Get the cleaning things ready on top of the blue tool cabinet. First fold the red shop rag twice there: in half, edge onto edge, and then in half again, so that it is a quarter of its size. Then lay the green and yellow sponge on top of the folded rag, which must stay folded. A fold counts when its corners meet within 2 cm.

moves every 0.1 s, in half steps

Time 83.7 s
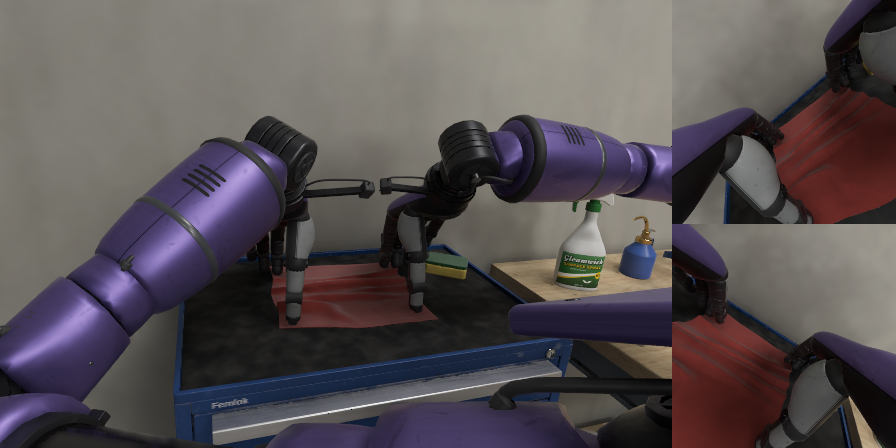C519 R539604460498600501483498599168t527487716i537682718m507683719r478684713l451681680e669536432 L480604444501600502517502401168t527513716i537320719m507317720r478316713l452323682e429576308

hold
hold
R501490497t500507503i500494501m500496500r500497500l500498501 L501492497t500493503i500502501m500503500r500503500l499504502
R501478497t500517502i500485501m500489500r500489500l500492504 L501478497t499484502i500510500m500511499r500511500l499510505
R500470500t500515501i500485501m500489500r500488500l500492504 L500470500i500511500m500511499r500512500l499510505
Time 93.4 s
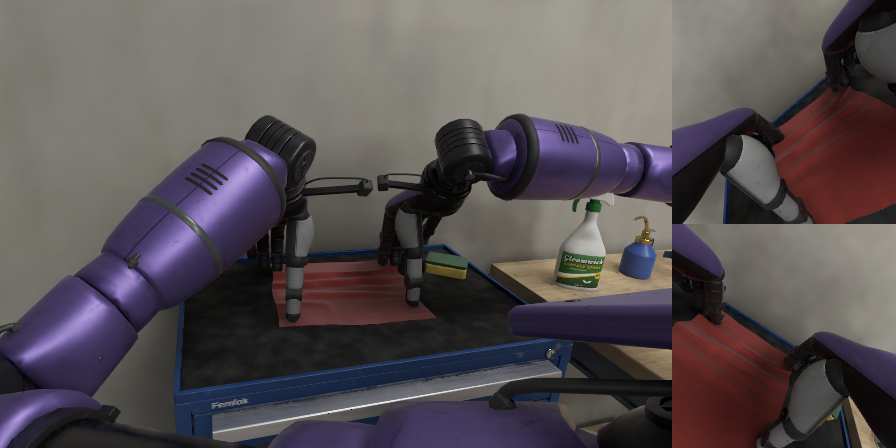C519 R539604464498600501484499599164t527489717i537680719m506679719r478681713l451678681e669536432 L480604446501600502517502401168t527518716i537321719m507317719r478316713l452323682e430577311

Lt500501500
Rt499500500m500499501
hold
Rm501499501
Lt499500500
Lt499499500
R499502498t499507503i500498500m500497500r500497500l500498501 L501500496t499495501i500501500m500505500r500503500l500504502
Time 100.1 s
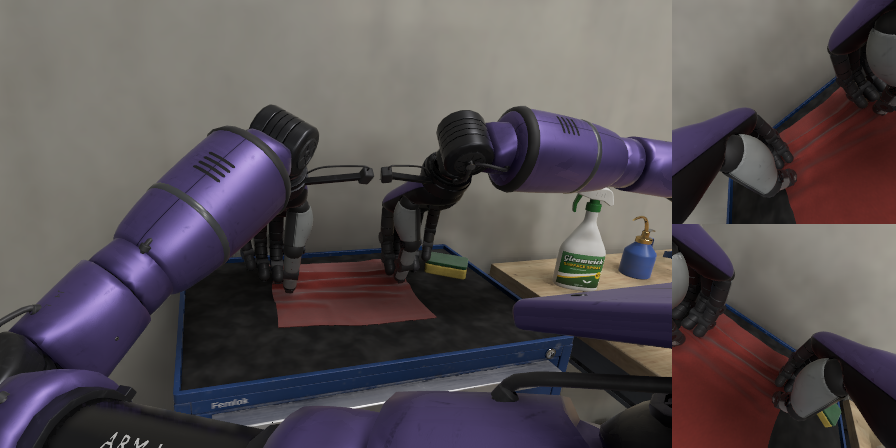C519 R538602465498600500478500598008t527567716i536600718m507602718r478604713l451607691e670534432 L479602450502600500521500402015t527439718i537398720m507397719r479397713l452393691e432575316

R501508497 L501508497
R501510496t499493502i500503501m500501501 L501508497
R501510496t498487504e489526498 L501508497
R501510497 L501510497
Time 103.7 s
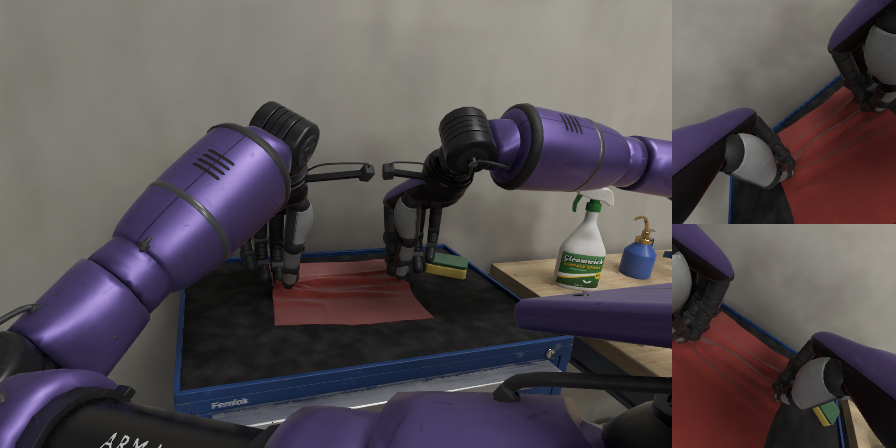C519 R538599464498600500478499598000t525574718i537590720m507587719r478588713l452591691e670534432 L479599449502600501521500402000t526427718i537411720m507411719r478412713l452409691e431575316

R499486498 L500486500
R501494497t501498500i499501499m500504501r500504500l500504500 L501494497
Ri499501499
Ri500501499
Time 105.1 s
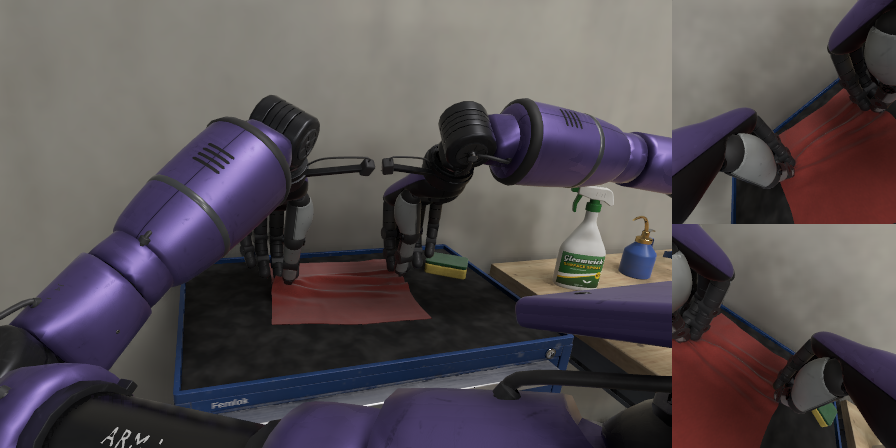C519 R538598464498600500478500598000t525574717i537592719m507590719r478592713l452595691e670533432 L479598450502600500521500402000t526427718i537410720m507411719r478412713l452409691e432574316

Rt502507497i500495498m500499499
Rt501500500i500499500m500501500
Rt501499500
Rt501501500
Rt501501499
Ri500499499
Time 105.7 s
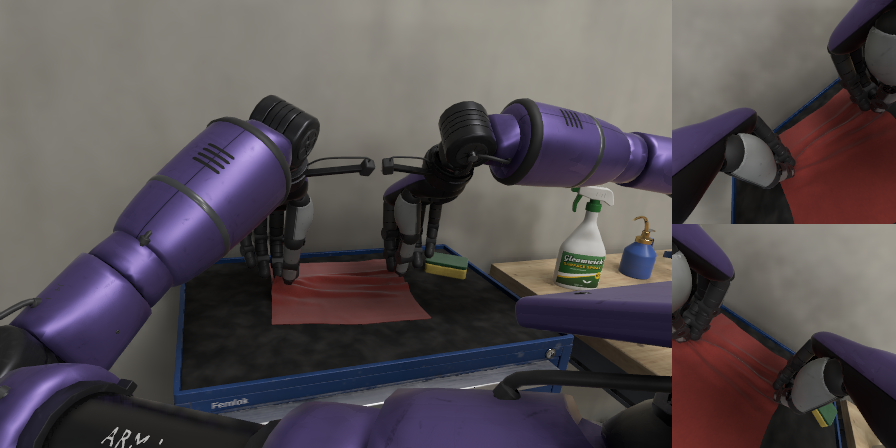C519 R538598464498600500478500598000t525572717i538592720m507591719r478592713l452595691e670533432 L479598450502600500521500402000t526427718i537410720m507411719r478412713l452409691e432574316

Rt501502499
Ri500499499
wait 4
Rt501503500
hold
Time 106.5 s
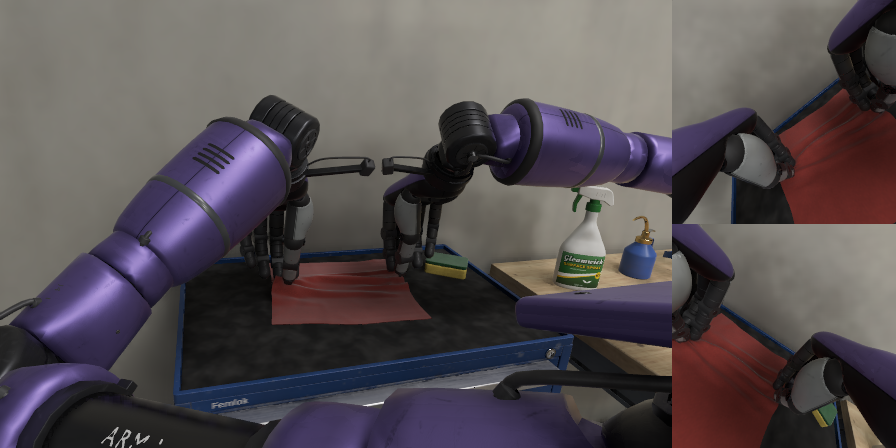C519 R538598464498600500478500598000t525573717i538592719m507591719r478592713l452595691e670533432 L479598450502600500521500402000t526427718i537410720m507411719r478412713l452409691e432574316

Ri499498500
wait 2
Rt501502499i500498499
Rt501501499
Rt501502499
hold
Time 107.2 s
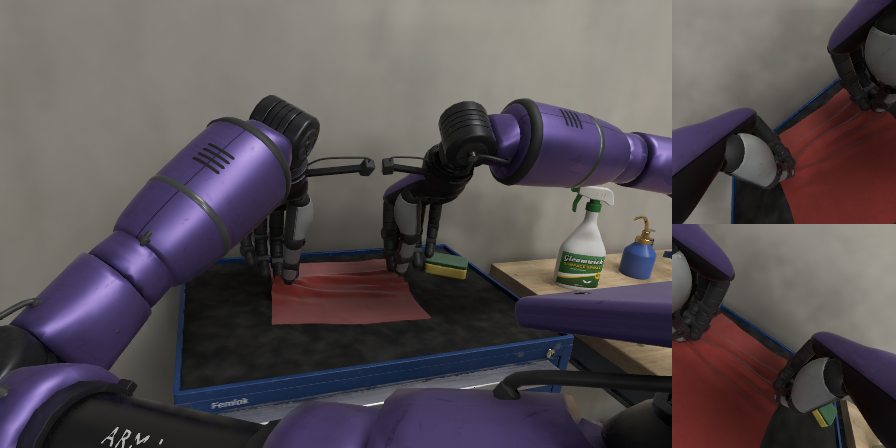C519 R538598464498600500478500598000t525573717i537592720m507591719r478592713l452595691e670533432 L479598450502600500521500402000t526427718i537410720m507411719r478412713l452409691e432574316

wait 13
R499498496t501499500i500501500m500502500r500502500l500503500
R498498494500502500500t501489501i500511502m500512501r500512500l500511500
R498498494t502486500i500511499m500519500r500515500l500518500
R498498494500502500500t500478500i499512498m500513499r500521500l500513500
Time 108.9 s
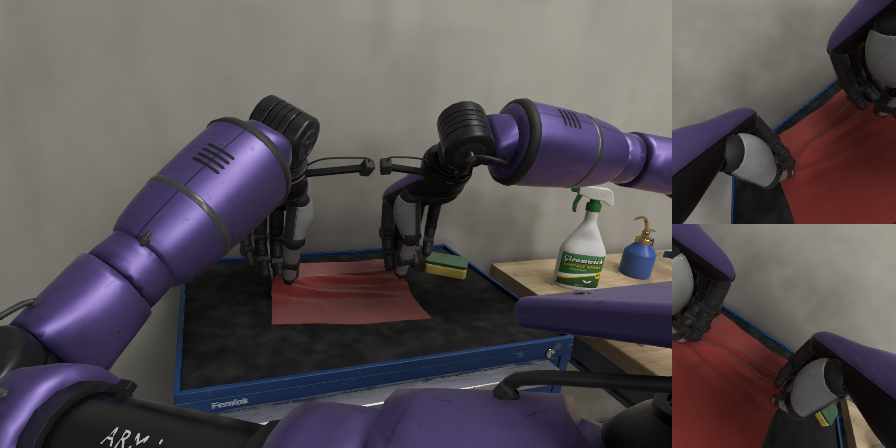C519 R537598464498600500479500598016t527561717i537601720m507605719r478605713l452609691e669533432 L479598449502600500521500402000t526427718i537410720m507411719r479412713l452409691e432574316

R499498496500504500500t500484500i500513499m500513500r500512500l501512500
R499500496t500491501i500512501r500508500l500508500
Ri500508501
R501502497
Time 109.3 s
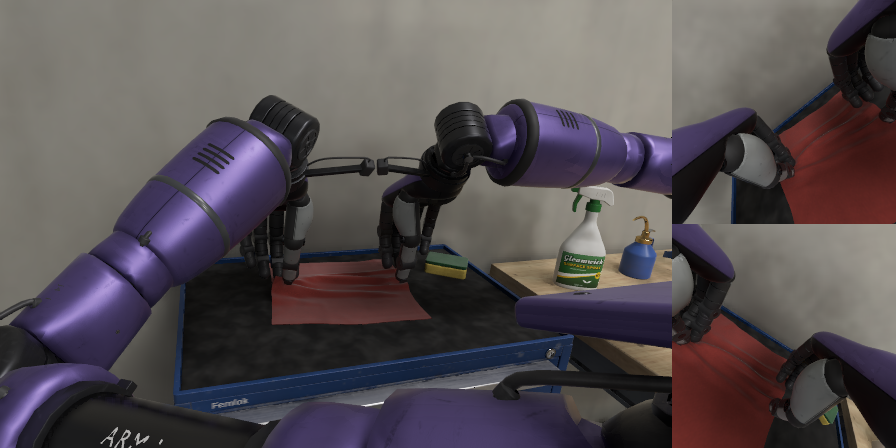C519 R537598464498600500481500598039t526549718i537615720m507615719r478616713l452619691e668533431 L479598450502600500521500402000t526427718i537410720m507411719r478412713l452409691e432574316

R501504497
R501508497
R501510497
R501510497
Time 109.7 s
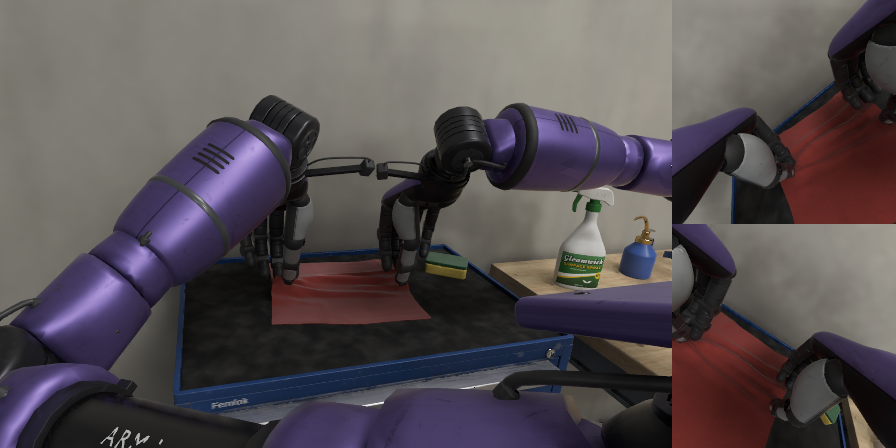C519 R537600464498600500481500598039t526549718i537615719m507615719r478616713l452619691e668534432 L479598450502600500521500402000t526427718i537410720m507411719r478412713l452409691e432574316

R501510497
R501510497
R501512496
R501514496
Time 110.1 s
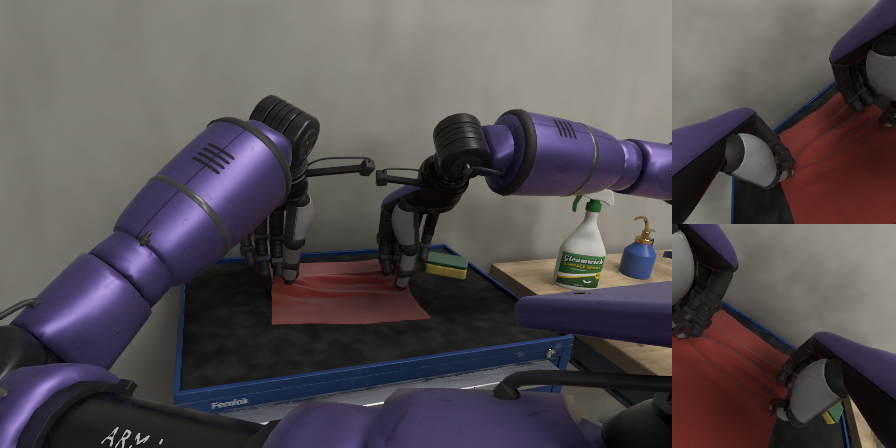C519 R537603464498600500481500598039t526549718i537615719m507615719r478616713l452619691e668535432 L479598450502600500521500402000t526427718i537410720m507411719r478412713l452409691e432574316

R501514497
R501510497
hold
Rm500501500
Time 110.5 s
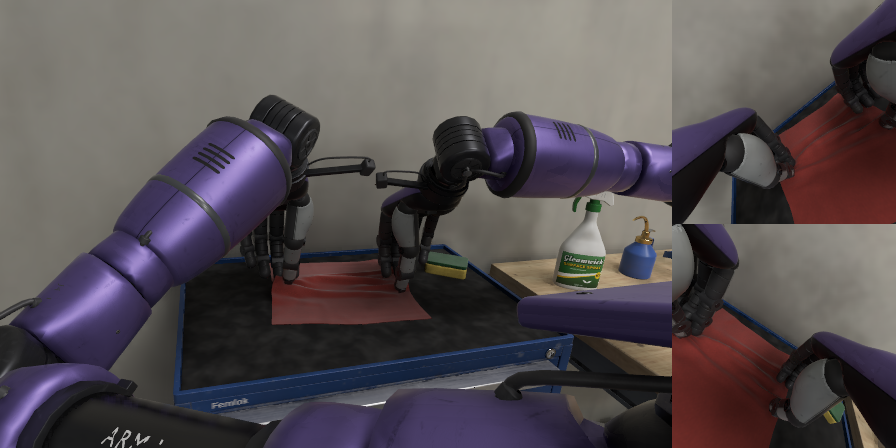C519 R537604464498600500481500598039t526549718i537615719m507614719r478616713l452619691e668536432 L479598449502600500521500402000t526427718i537410720m507411719r478412713l452409691e432574316

Rt500499499
hold
hold
R501508497
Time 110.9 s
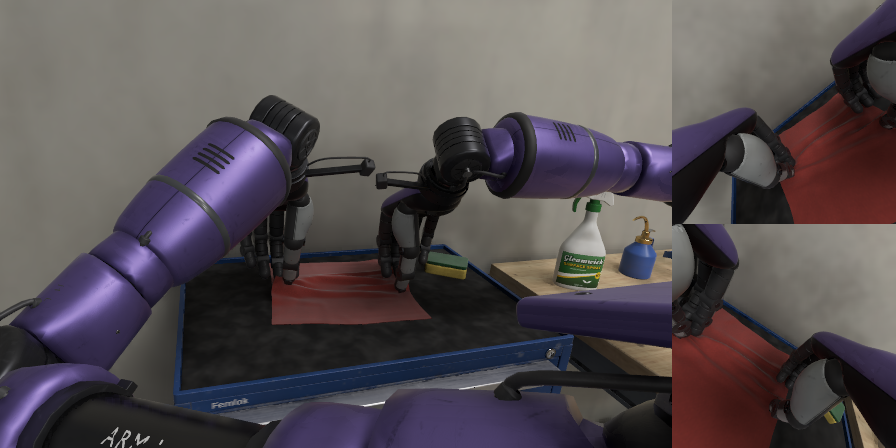C519 R537604464498600500481500598040t526548717i537615719m507614719r478616713l452619691e668536432 L479598449502600500521500402000t526427718i537410720m507411719r478412713l452409691e432574316

Rt500503500i500496500m500496500r500494500l500495500
hold
Ri500495500r500494500l500494500
Rt500504500i500495500m500496500r500494500l500494500
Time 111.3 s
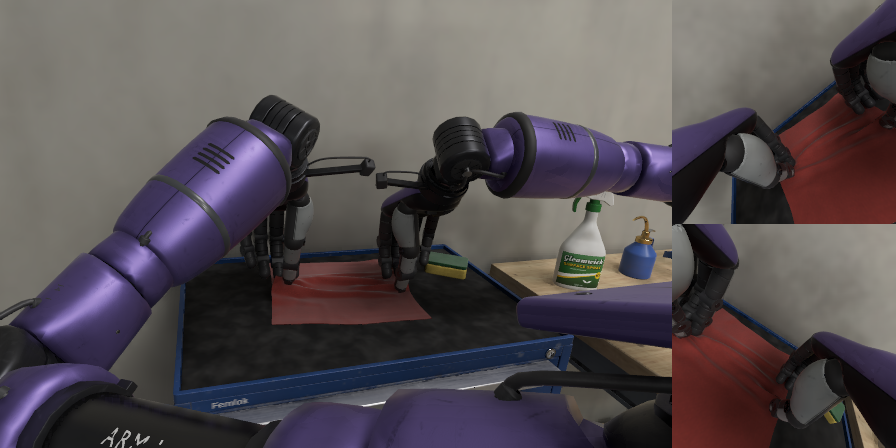C519 R537604464498600500481500598035t526549717i537610719m507610719r478610713l451613691e668536432 L479598449502600500521500402000t526427718i537410720m507411719r478412713l452409691e432574316

Rr500494500l500494500
Rt500504500i500495500m500496500r500494500l501494500
Rt500505500i500495500m500496501r500494500l501494500
Rt500505500i500495500r500494500l500494500
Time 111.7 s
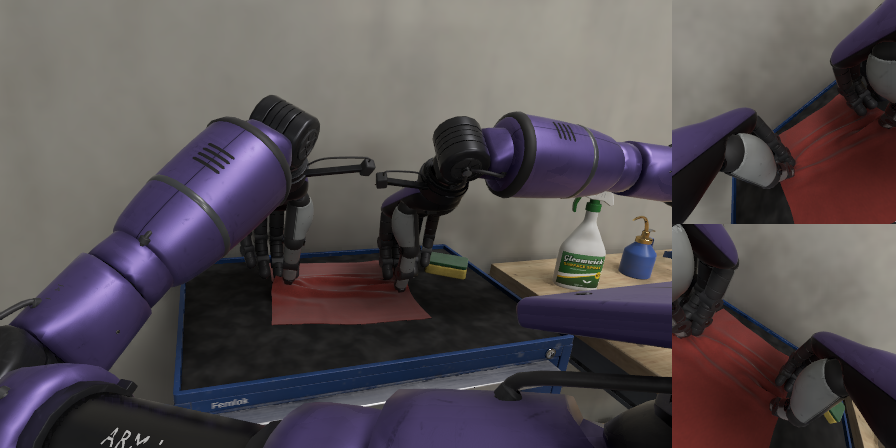C519 R537604464498600499481500598027t526552718i537604719m507605719r478602713l452605691e668536432 L479598449502600500521500402000t526427718i537410720m507411719r478412713l452409691e432574316

Rt500506500i500495500m500496500r500494500l500495500
Rt500506500i500495500m500495500r500494500l500495500
Rt500507500i500495500r500494499l500494500
Rt500508499i500495500m500496500r500494499l500494500
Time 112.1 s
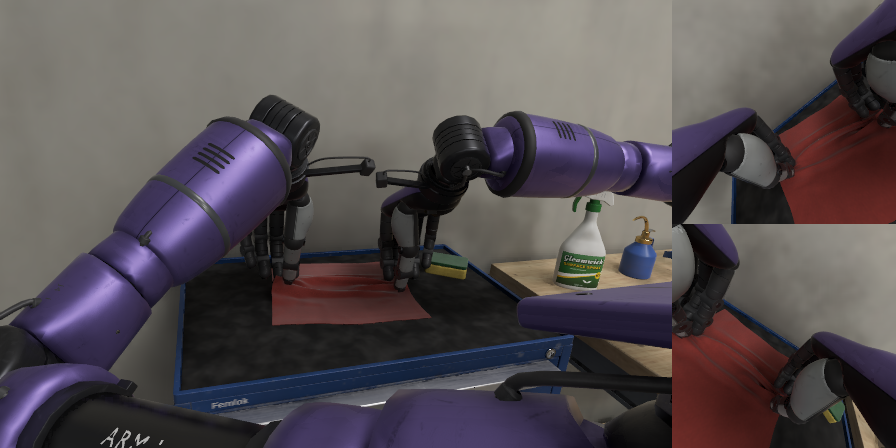C519 R537604463498600499481501598018t526555719i537598720m507600719r478594713l452598691e668536432 L479598449502600500521500402000t526427718i537410720m507411719r478412713l452409691e432574316

Rt500509499i500495500m500496500r500494500l500494500
Rt500509499i500495500m500496500l500494500
Rt500507500i500495500m500496501r500497500
Rt500507500i500494500m500496501
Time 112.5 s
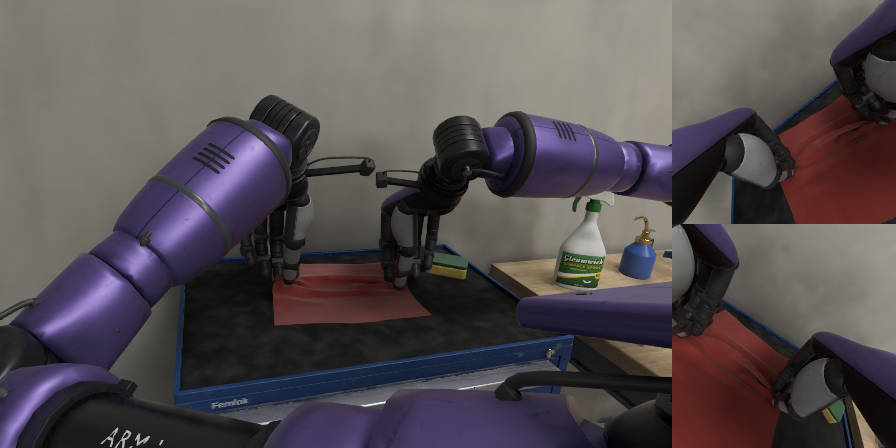C519 R537604463498600499481500598005t526562718i537592720m507594719r478589713l451591691e668536432 L479598449502600500521500402000t526427718i537410720m507411719r478412713l452409691e432574316

Rt500508499i500494499m500495500
Rt500510499m500495500
Rt500509499i500498500m500495500
Rt500508499
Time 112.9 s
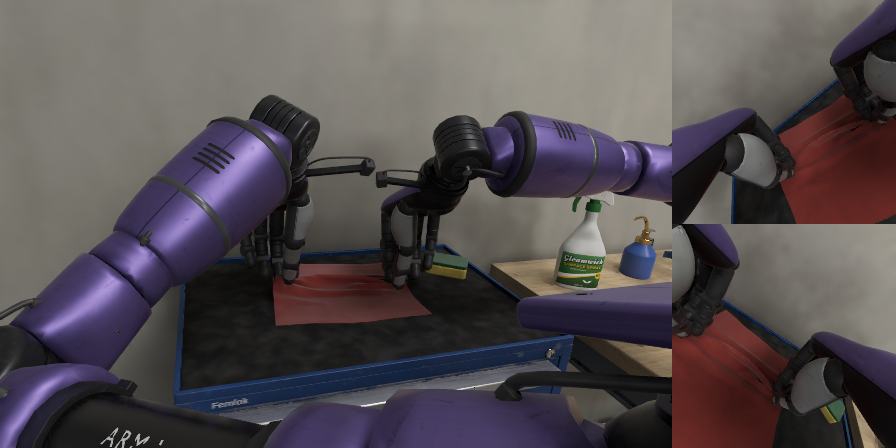C519 R537604463498600499481501598000t526567719i537588720m507588720r478589713l451591691e668536432 L479598449502600500521500402000t526427718i537410720m507411719r478412713l452409691e432574316

Rt500509499
Rt500509499
Rt501506498
Rt501513495i500495498m500497498
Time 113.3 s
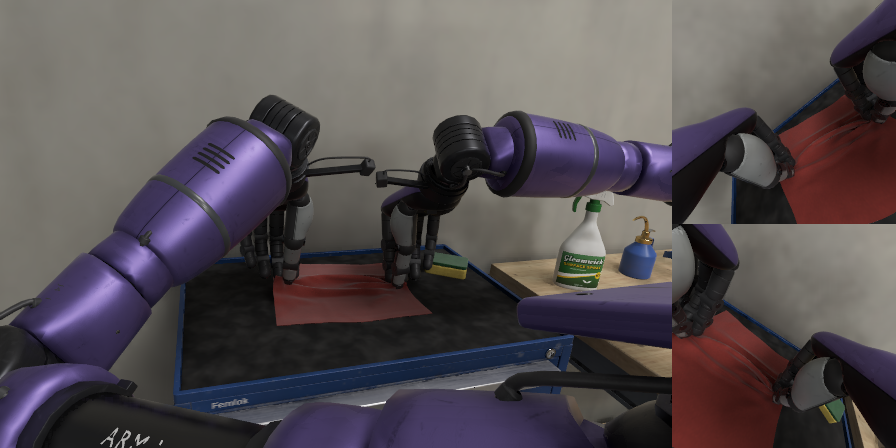C519 R537604463498600499481500598000t526569719i537587720m507588720r478588713l451591691e668536432 L479598449502600500521500402000t526427718i537410720m507411719r478412713l452409691e432574316

Rt502521492i499491496m500495497
Rt503530490i498487495m500493497
hold
hold
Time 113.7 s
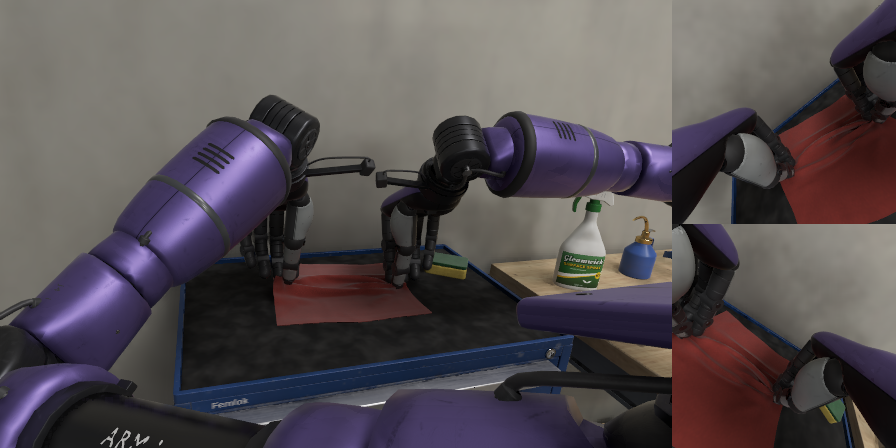C519 R536604463498600499481500598000t525569719i536586719m507586719r478588713l451591691e668536432 L479598449502600500521500402000t526427718i537410720m507411719r478412713l452409691e432574316

Ri499488495
hold
hold
Rt504529489
hold
hold
Rm501495497
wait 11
R502506499
R502498499 L500498500
R503486497 L500494500500502500500
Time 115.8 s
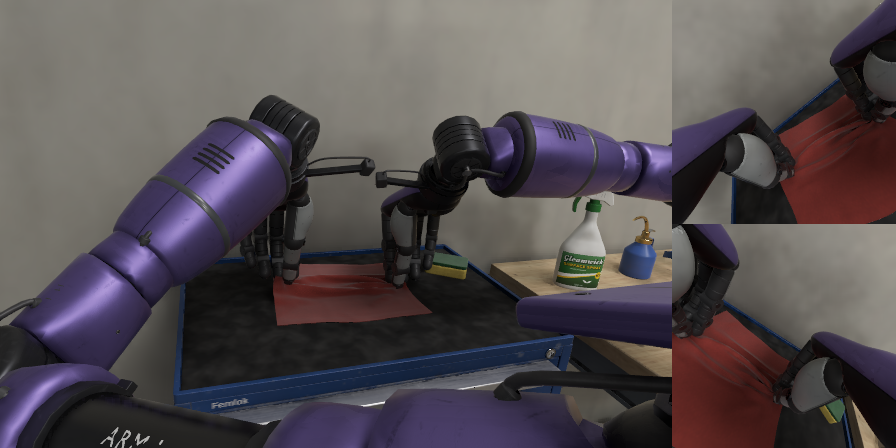C519 R537604463498600499481500598000t525570718i536586719m507586719r478588713l451591691e668536432 L479598450502600500521500402000t526426718i537410720m507411719r478412713l452409691e432574317

R504474494501502502500 L501488502500504500500
R505464490e493502498 L499482504501504497500
R504462488500502500500 L499482504501506497500e506496517
R502468489500504500500 L499486503501506497500
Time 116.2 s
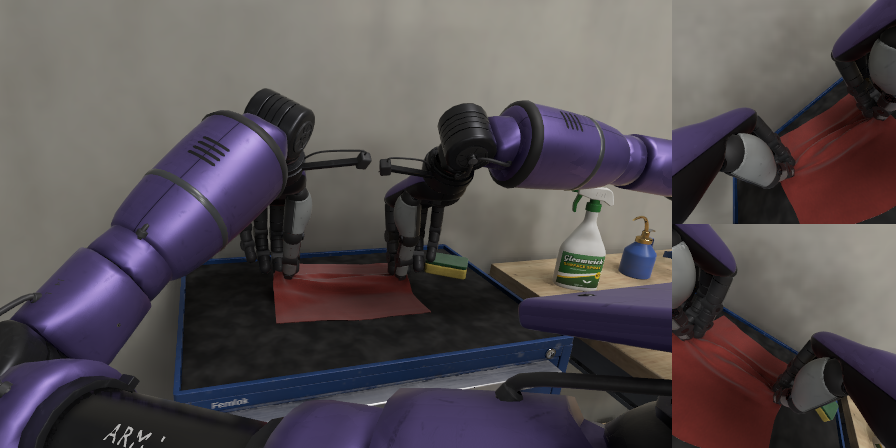C519 R537597462497600500482500598000t525570718i536586719m507586719r478588713l451591691e669534432 L479595451503600500518500402000t526426718i537410720m507411719r479412713l452409691e432573317

R501480491 L499490503
hold
hold
hold
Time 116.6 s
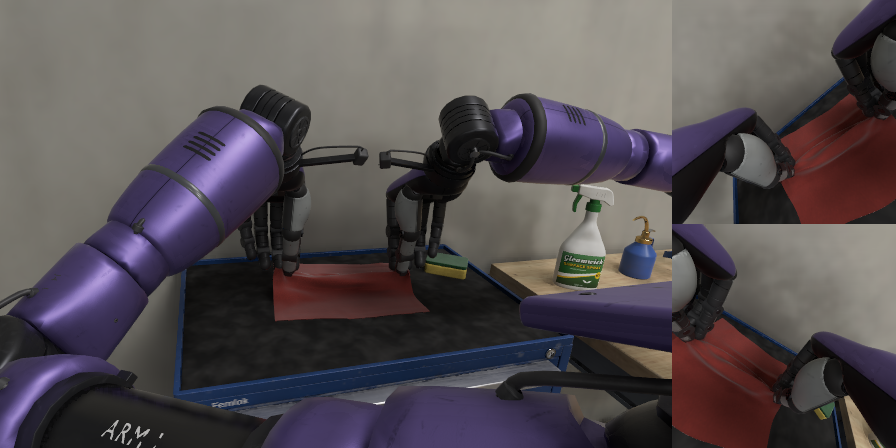C519 R538595461497600500484499599000t525570718i536586719m507586719r478588713l451591691e668532432 L479594451503600501516500401000t526426718i537410720m507411719r478412713l452409691e431572317

hold
hold
R501496496
L501498497
hold
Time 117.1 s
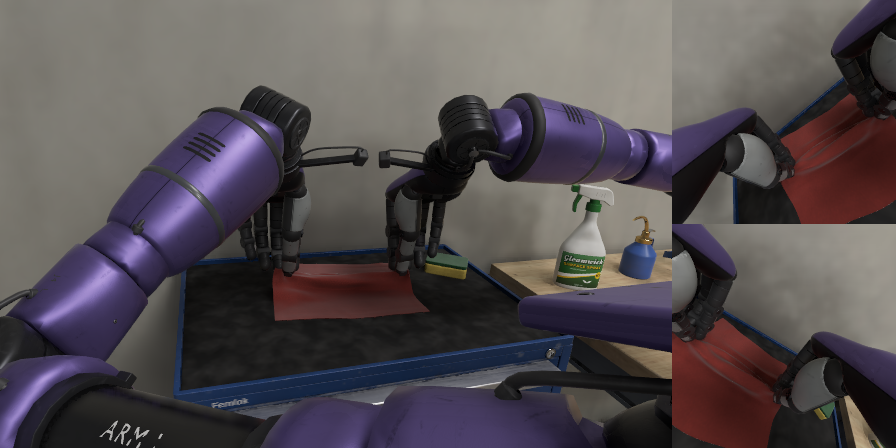C519 R537595461497600500484500599000t525570718i536586719m507586719r478588713l451591691e668532432 L479594451503600501517500401000t526426718i537410720m507411719r478412713l452409691e431572317

hold
hold
hold
hold
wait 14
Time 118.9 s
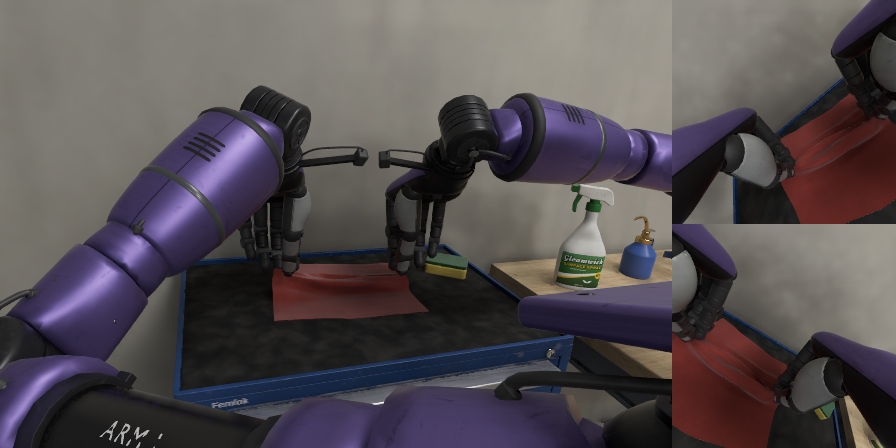C519 R537595461497600500484500599000t524570718i536586719m507584718r478588713l451591691e668532432 L479594451503600501517500401000t526426718i537410720m507411719r478412713l452409691e431572317

hold
hold
hold
Rt502503499i500505500m500507501r500504500l500504500
hold
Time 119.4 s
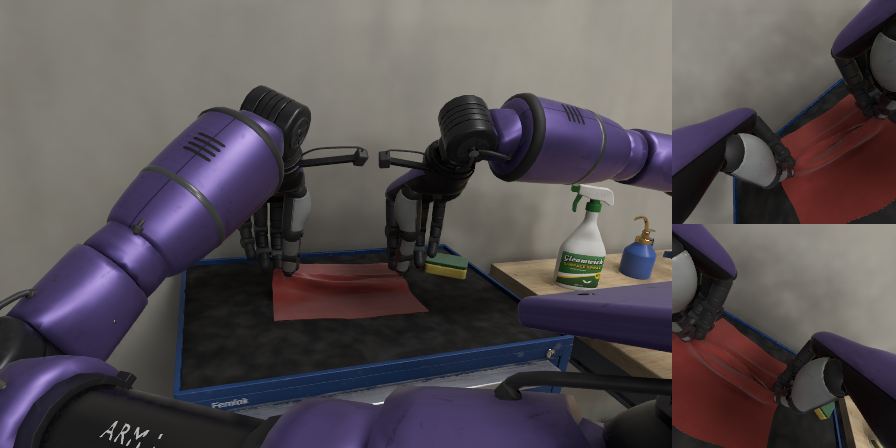C519 R537595461497600500484500599000t525571718i537589720m507587718r478590713l452593691e668532432 L479594451503600501517500401000t526426718i537410720m507411719r478412713l452409691e431572317

Ri500504500r500503500
Rt502510497i500496498m500499500
Rm500498499
Rt501503499i500498499m500499500
Rt501501499
hold
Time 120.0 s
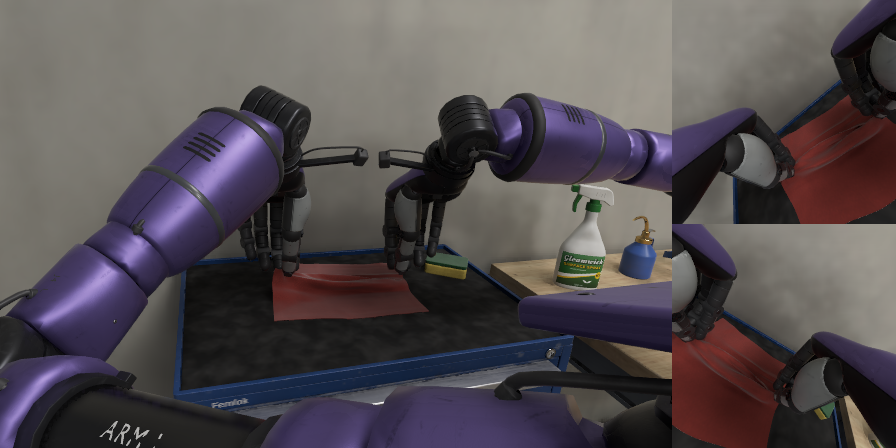C519 R537595461497600500484500599000t525573717i537592719m507590719r478592713l451595691e668532432 L479594451503600501517500401000t526426718i537410720m507411719r478412713l452409691e431572317

hold
Rt501503500
hold
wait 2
Rt501502499i500498500
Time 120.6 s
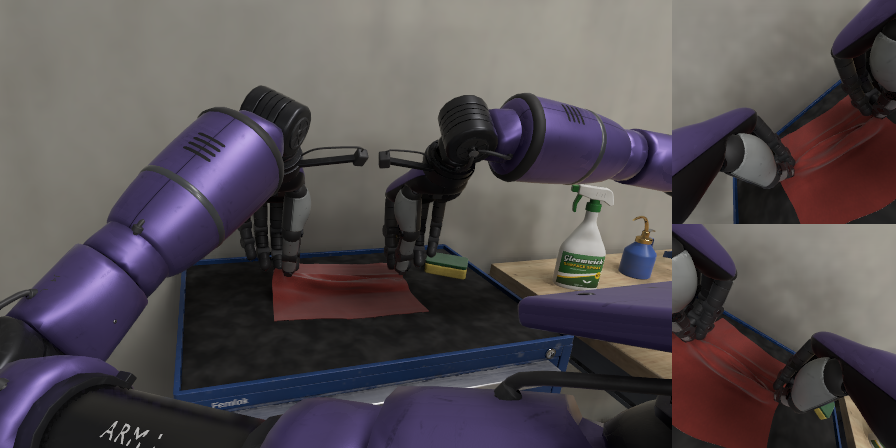C519 R537595461497600500484500599000t525573717i537592719m507590719r478592713l451595691e668532432 L479594451503600501517500401000t526426718i537410720m507411719r478412713l452409691e431572317

hold
hold
R501482497 L501482497
R501466497 L501464497
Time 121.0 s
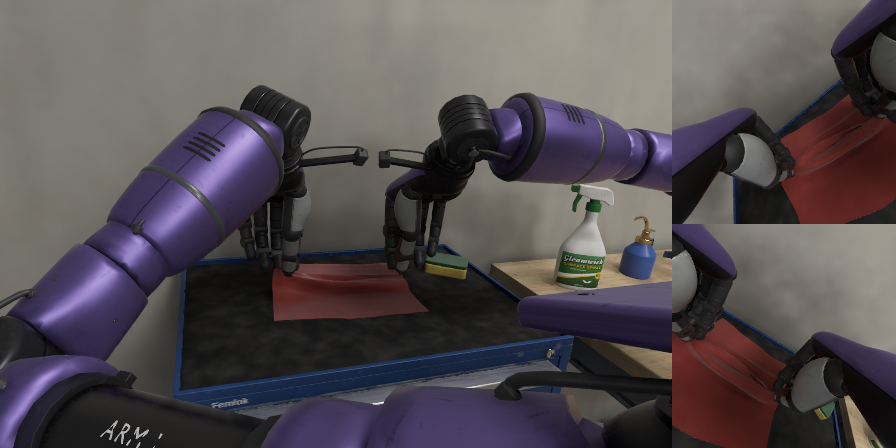C519 R537594461497600500484500599000t525572717i537592720m507590719r478592713l451595691e668532431 L479594451503600501517500401000t526426718i537410720m507411719r478412713l452409691e431572317

R502446495 L502444495
R503438490 L504434492
R502430489 L502428489
R502426482 L503426484
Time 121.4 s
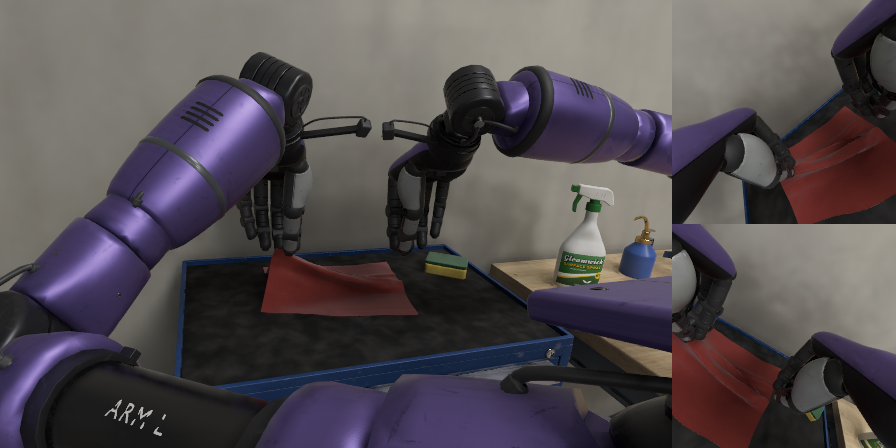C519 R538584461496600500484500599000t525572717i537592720m507590719r478592713l451595691e668525430 L479583451504600501517500401000t526426718i537410720m507411719r478412713l452409691e432567321

R503424473e488480491 L504424475
R505428462 L506426464
R509438448e492468490 L509436450
R511446436e500448487 L512444438
